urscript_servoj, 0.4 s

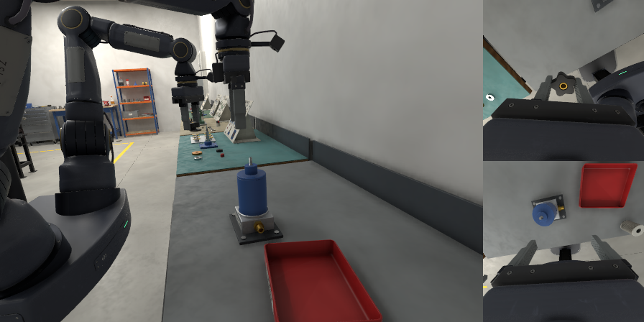R joints -21 36 18 69 -26 90 41, 482 -26 1137, -1 0 -100, 0 -100 0, 110. L joints -67 -1 -65 107 -22 75 158, 358 280 1091, 0 0 -100, -50 -87 0, 44. Torso joints 530. Base. Camera 435 -580 1205, 9 96 -28, 99 -11 -6
servoj([-0.3677, 0.6219, 0.3187, 1.2093, -0.4585, 1.5679, 0.7082]) # right
rq_move(0) # right
servoj([-1.1610, -0.0140, -1.1281, 1.8757, -0.3779, 1.3047, 2.7581]) # left
rq_move(153) # left
set_torso([0.530])
set_base([0.000, 0.000, 0.0000])

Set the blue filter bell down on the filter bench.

servoj([-0.4224, 0.7983, 0.2955, 1.1414, -0.4874, 1.4679, 0.7672]) # right
servoj([-1.1613, -0.0152, -1.1277, 1.8755, -0.3784, 1.3060, 2.7589]) # left
rq_move(176) # left
set_base([0.000, 0.000, 0.0001])
